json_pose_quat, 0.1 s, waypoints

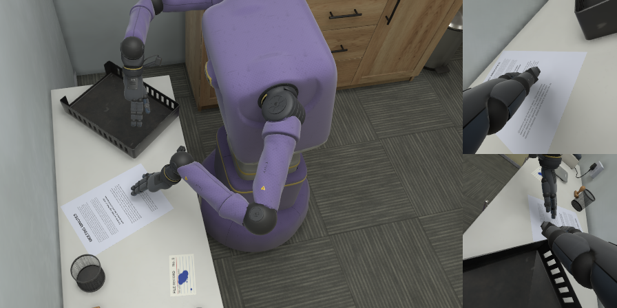R 484 -23 869, -5 -15 -99, 27 95 -16, 26, tips 51 88 63, 26 130 85, 7 130 85. L 463 263 767, -17 1 -98, -98 13 17, 27, tips 53 -87 64, 26 -130 85, 7 -130 85. Camera 527 998 2125, -20 -51 -84, -97 24 8
{"right": {"position": [0.484, -0.023, 0.869], "rotation": [0.017, -0.137, -0.987, 0.079], "gripper": 0.026, "thumb": [0.051, 0.088, 0.063], "index": [0.026, 0.130, 0.085], "middle": [0.007, 0.130, 0.085]}, "left": {"position": [0.463, 0.263, 0.767], "rotation": [0.063, 0.655, -0.750, -0.060], "gripper": 0.027, "thumb": [0.053, -0.087, 0.064], "index": [0.026, -0.130, 0.085], "middle": [0.007, -0.130, 0.085]}}

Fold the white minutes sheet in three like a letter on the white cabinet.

{"right": {"thumb": [0.051, 0.088, 0.064], "index": [0.026, 0.129, 0.085], "middle": [0.007, 0.129, 0.085]}, "left": {"position": [0.462, 0.269, 0.731], "rotation": [0.062, 0.655, -0.751, -0.062], "gripper": 0.026, "thumb": [0.052, -0.087, 0.064], "index": [0.026, -0.129, 0.085], "middle": [0.007, -0.129, 0.085]}}
